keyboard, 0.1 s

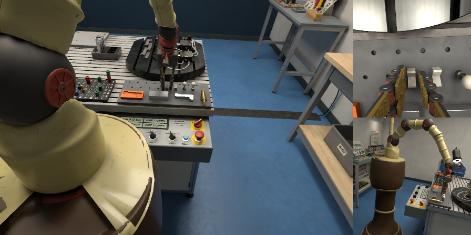R -23 569 860, 0 100 0, 100 0 -3, 23. Base. Camera 1505, 3 67 74, 100 -4 0

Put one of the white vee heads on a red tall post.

> x23
